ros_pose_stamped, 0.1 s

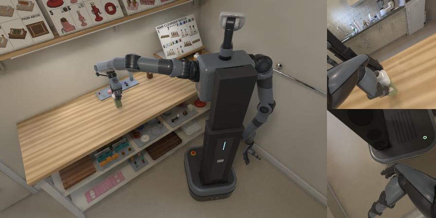R -119 -299 467, -80 -39 -46, 23 52 -82, 96, tips 17 -13 122, 29 106 123, 6 107 125, -18 107 121. L 230 689 1001, -9 15 -98, 85 53 0, 40, tips 16 -18 124, 26 -74 125, 6 -74 125, -13 -42 57. Base. Camera -859 382 1896, 71 -2 -70, -10 -99 -8
right_pose: {position: {x: -0.1188, y: -0.2988, z: 0.4666}, orientation: {x: -0.309, y: -0.798, z: 0.378, w: 0.353}}
right_gripper: {position: 0.0960}
right_thumb: {thumb_x: 0.0169, thumb_y: -0.0127, thumb_z: 0.1220}
right_index: {index_x: 0.0291, index_y: 0.1060, index_z: 0.1235}
right_middle: {middle_x: 0.0056, middle_y: 0.1069, middle_z: 0.1246}
right_ring: {ring_x: -0.0180, ring_y: 0.1068, ring_z: 0.1211}
left_pose: {position: {x: 0.2295, y: 0.6891, z: 1.0013}, orientation: {x: -0.484, y: -0.871, z: -0.043, w: 0.076}}
left_gripper: {position: 0.0401}
left_thumb: {thumb_x: 0.0162, thumb_y: -0.0177, thumb_z: 0.1235}
left_index: {index_x: 0.0260, index_y: -0.0741, index_z: 0.1246}
left_middle: {middle_x: 0.0056, middle_y: -0.0745, middle_z: 0.1247}
left_ring: {ring_x: -0.0135, ring_y: -0.0419, ring_z: 0.0571}
base: {forward: 0.0000, left: 0.0000, turn_left: 0.000}

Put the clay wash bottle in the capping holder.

right_pose: {position: {x: -0.1186, y: -0.2987, z: 0.4667}, orientation: {x: -0.308, y: -0.798, z: 0.378, w: 0.353}}
right_thumb: {thumb_x: 0.0168, thumb_y: -0.0126, thumb_z: 0.1220}
left_pose: {position: {x: 0.2292, y: 0.6893, z: 1.0017}, orientation: {x: -0.484, y: -0.871, z: -0.043, w: 0.076}}
left_gripper: {position: 0.0251}
left_thumb: {thumb_x: 0.0186, thumb_y: -0.0438, thumb_z: 0.1175}
left_index: {index_x: 0.0251, index_y: -0.0599, index_z: 0.1217}
left_middle: {middle_x: 0.0056, middle_y: -0.0602, middle_z: 0.1206}
left_ring: {ring_x: -0.0132, ring_y: -0.0411, ring_z: 0.0575}
